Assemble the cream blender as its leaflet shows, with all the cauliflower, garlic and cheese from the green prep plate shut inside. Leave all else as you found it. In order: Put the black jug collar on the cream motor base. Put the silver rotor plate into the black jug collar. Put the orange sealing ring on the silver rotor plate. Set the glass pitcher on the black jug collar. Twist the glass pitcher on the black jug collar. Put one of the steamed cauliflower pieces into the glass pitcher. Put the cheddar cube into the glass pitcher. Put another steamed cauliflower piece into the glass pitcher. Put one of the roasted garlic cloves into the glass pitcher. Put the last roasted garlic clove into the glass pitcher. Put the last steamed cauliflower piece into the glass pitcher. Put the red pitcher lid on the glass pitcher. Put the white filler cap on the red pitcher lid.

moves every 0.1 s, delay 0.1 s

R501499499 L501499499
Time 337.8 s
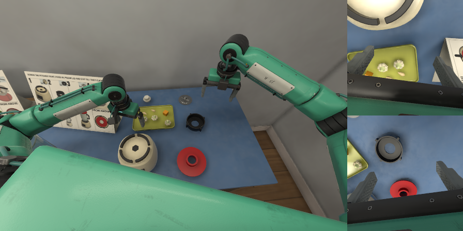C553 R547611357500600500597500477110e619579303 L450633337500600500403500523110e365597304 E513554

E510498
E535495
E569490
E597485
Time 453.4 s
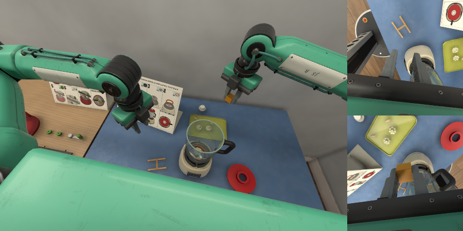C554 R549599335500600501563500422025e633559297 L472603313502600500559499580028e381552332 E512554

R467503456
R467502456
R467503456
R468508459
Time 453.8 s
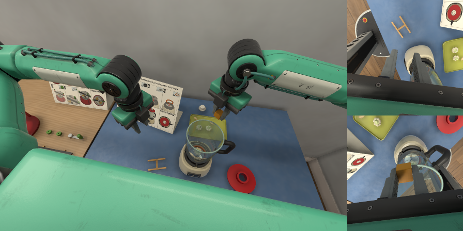C554 R535601317500600501563500422025e627560303 L472603313502600500559499580028e381552332 E512554

R473522466
R480536475
R490541486e493523502
R497540495
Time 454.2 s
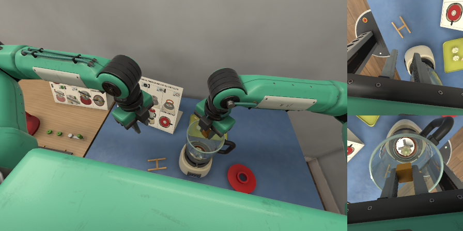C554 R528616309500600500563500422025e620568307 L472603313502600500559499580028e381553332 E512554

R500534499
R500527500
R500520500
R501514500
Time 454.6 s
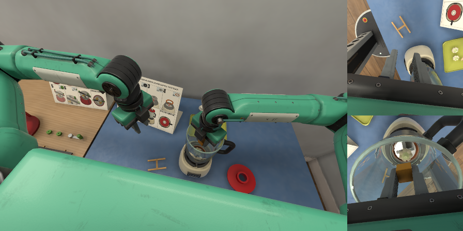C554 R528626309500600500563500422025e620575306 L472603313502600500559499580028e381553332 E512554

R501507499
hold
hold
R500499499500499500516
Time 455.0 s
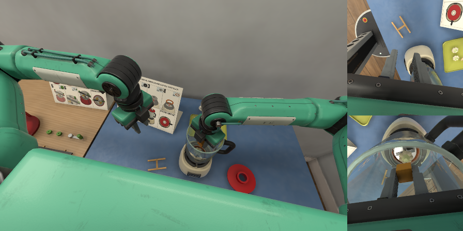C554 R528628309500600500563500422025e621576305 L472603313502600500559499580028e381553332 E512554

hold
hold
hold
hold
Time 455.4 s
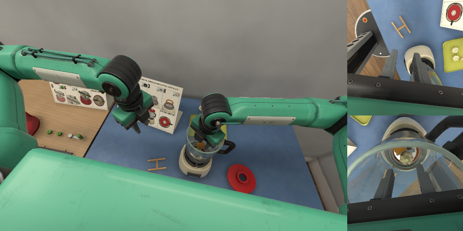C554 R528628309500600500564500423041e621576305 L472603313502600500559499580028e381553332 E512554

hold
hold
R501493499
R501485499
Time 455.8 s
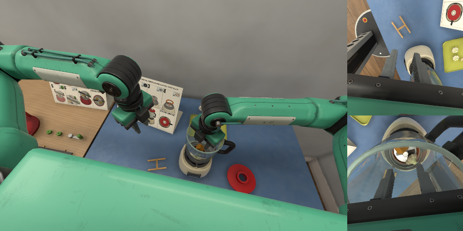C554 R528627309500600500564500423041e621576305 L472603313502600500559499580028e381553332 E512554

R501477498
R501471498
R502463500
R503458503500501500500
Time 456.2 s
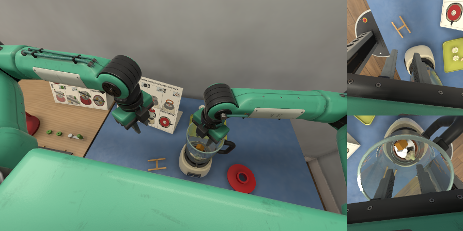C554 R529615309500600500564500423041e621569307 L472603313502600500559499580028e381553332 E512554

R509458514500502500500
R516464526500502500500
R521475537500503500500
R523488543500503500518
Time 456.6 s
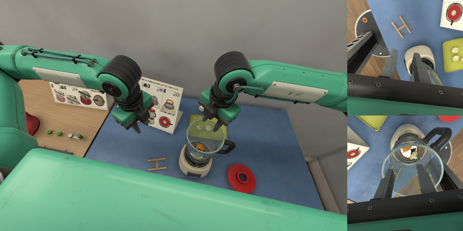C554 R535600322500600500560500420041e625560305 L472603313502600500559499580028e381553332 E512554

R525496546500503500500
R526498547
R526502546501502500500
R525508544501503500500e503502497
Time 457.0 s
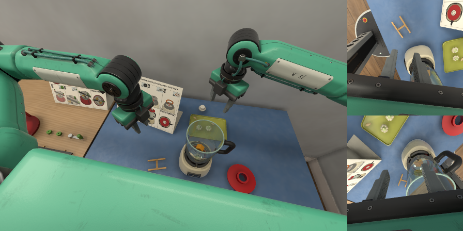C554 R546600342499600499558500418059e628560302 L472603313502600500559499580028e381553331 E512554

R524518542501503500500e502505498
R522527538501503499500
R518538531501503499500
R512544523501503500500
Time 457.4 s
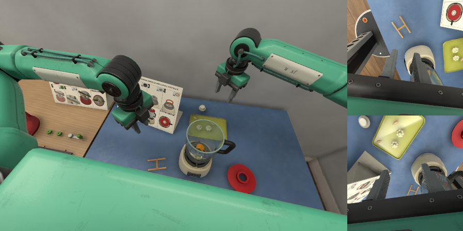C554 R554610357500600500554500416059e628564301 L472603313502600500559499580028e381552331 E512554

R507551514501503500500
R504554507
R502554502501502500500
R501553500501503500500
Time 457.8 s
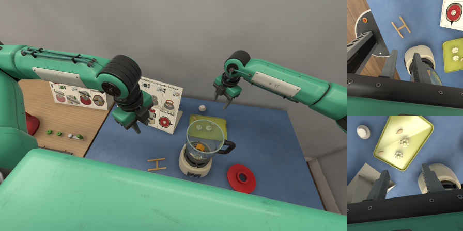C554 R556635361500600500551500414059e627574300 L472603313502600500559499580028e381552331 E512554

R500553499501503500500
R499553499501502500500
R499553499
R498551498
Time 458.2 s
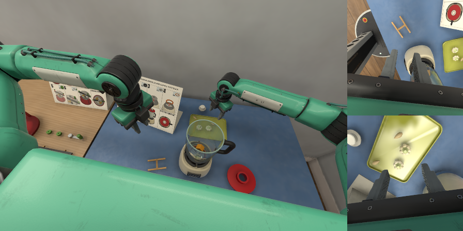C554 R556658362500600500549500413059e624585299 L472603313502600500559499580028e381552331 E512554

R499547498
R500542499
R501534499
R500528499
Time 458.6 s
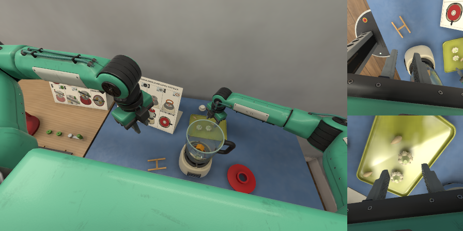C554 R556674361500600500549500413059e620594298 L472603313502600500559499580028e381552331 E512554

R501520499
R500515498
R500507498
hold
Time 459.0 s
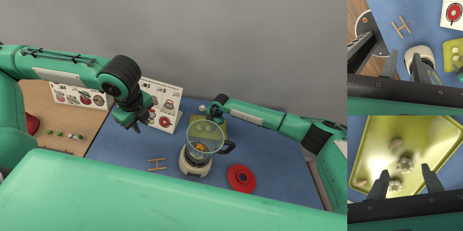C554 R556681361500600501549501413059e619597298 L472603313502600500559499580028e381552331 E512554

hold
hold
hold
hold
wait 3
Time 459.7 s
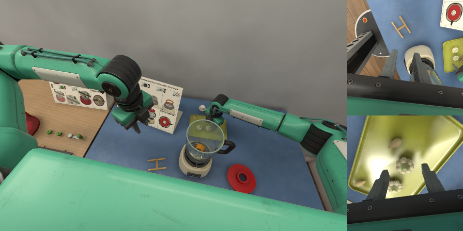C554 R556681361500600501549501413059e619597298 L472603313502600500559499580028e381552331 E512554

hold
hold
hold
hold
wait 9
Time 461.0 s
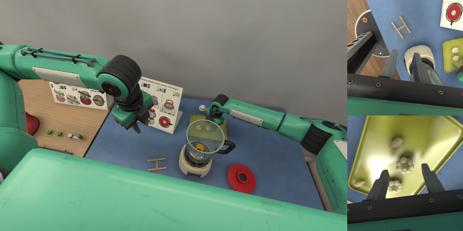C554 R556681361500600501549501413059e619597298 L472603313502600500559499580028e381552331 E512554

hold
hold
hold
hold
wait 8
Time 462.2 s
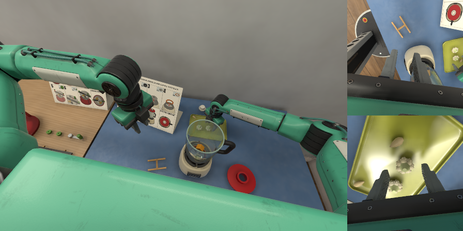C554 R556681361500600501549501413059e619597298 L472603313502600500559499580028e381552331 E512554

hold
hold
hold
hold
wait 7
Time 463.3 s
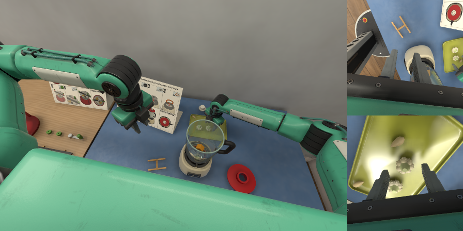C554 R556681361500600501549501413059e619597298 L472603313502600500559499580028e381552331 E512554

hold
hold
hold
hold
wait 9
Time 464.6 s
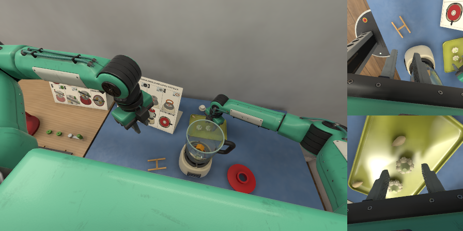C554 R556681361500600501549501413059e619597298 L472603313502600500559499580028e381552331 E512554

hold
hold
hold
hold
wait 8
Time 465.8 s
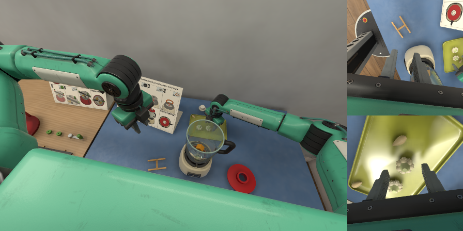C554 R556681361500600501549501413059e619597298 L472603313502600500559499580028e381552331 E512554

R500502500
R500505500
R501509499
R501512499
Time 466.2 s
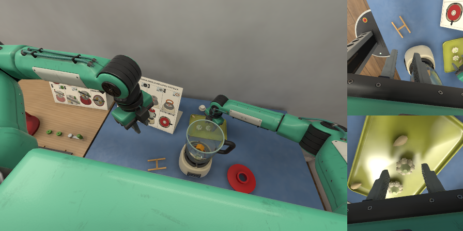C554 R556684361500600501549501413059e618598298 L472603313502600500559499580028e381552331 E512554

R500513499499500500500
R499511500
R500509500
R500506499
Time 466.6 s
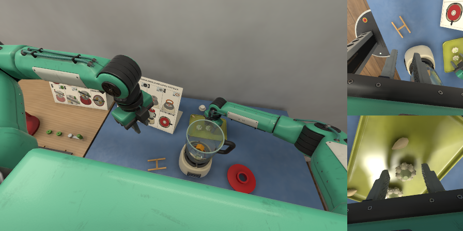C554 R556689362500600500549500413059e616600298 L472603313502600500559499580028e381552331 E512554

hold
hold
R500499499
hold
R500499499500500500497
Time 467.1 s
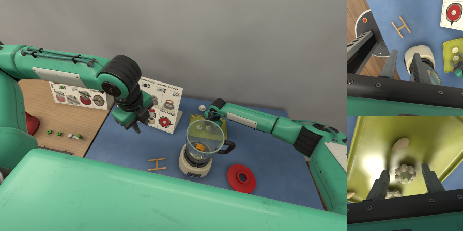C554 R556690362500600500549500413059e615601298 L472603313502600500559499580028e381552331 E512554

hold
R500499499500500500497
hold
R500499499501500500497
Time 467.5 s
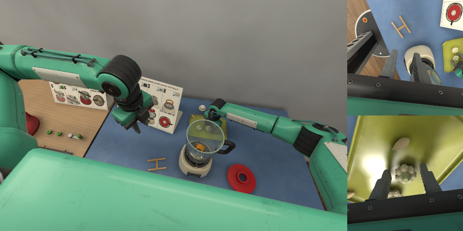C554 R556690361500600500549500413053e615601298 L472603313502600500559499580028e381552331 E512554

hold
R501499499500500500497
hold
R500499499500500500497
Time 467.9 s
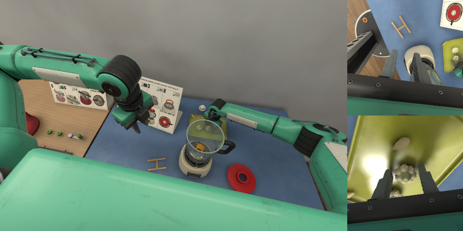C554 R556690362500600500549500413044e616601298 L472603313502600500559499580028e381552331 E512554

hold
R500499499500500500497
hold
R500499499500500500497
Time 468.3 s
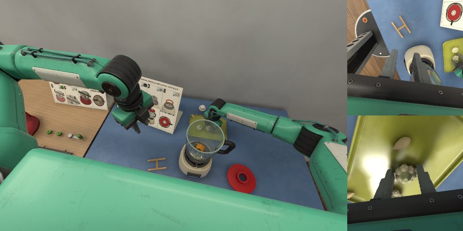C554 R556690362500600500549500413039e615601298 L472603313502600500559499580028e381552331 E512554

hold
R500499499500500500497
hold
R501499499500500500497
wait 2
R500499499500500500497
hold
R500495499
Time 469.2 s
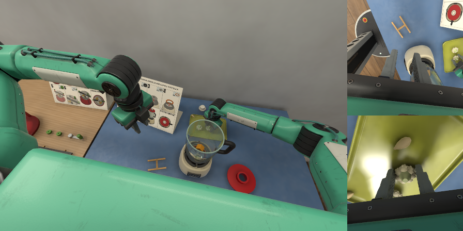C554 R556690362500600499549500413037e615601298 L472603313502600500559499580028e381552331 E512554

R500489499
R500481499
R500475499
R501466498
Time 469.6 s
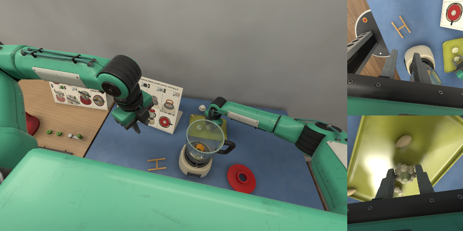C554 R556683361500600500549500413037e618597298 L472603313502600500559499580028e381552331 E512554

R502459497
R501453497
R500449498
R499445500
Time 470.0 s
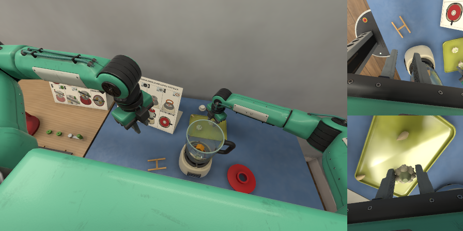C554 R556666361500600500549500413037e623589299 L472603313502600500559499580028e381552331 E512554

R499445501500500500500
R500446500
R500446499500501500500
R501446498500503500500
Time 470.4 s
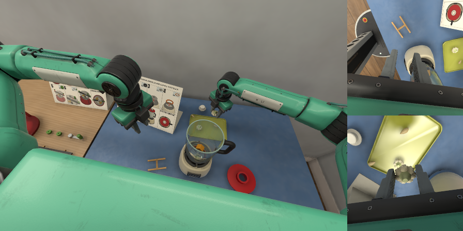C554 R556640361500600501548501412037e626578300 L472603313502600500559499580028e381552331 E512554

R501448497499505500500
R499447495499505500500
R495447491500505500500
R491450484500505500500
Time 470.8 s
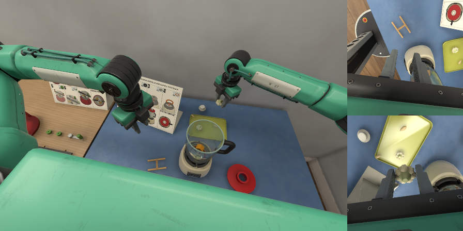C554 R556621360500600500543500410037e628568301 L472603313502600500559499580028e381552331 E512554

R488454477500505500500
R485462469500505500500
R481470463500505500500e499485502
R478481458499505500500e499489502
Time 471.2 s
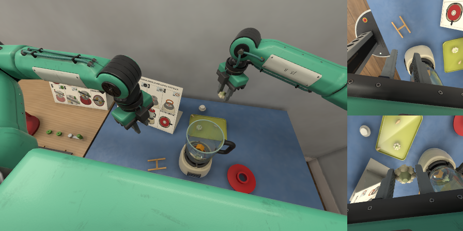C554 R549602348500600501535501406037e629561301 L472603313502600500559499580028e381552331 E512554

R476489454499505500500
R475495452500505500500
R474500451500505500500
R473504451499505500500
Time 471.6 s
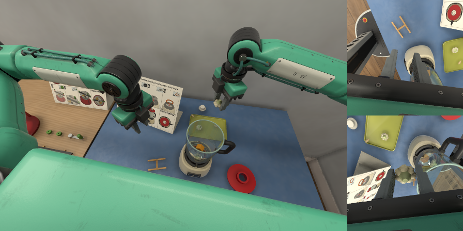C554 R538599328500600501528501404037e627559303 L472603313502600500559499580028e381553332 E512554

R474508452499505501500
R477519459499505501500
R482533468500505500500
R489541479
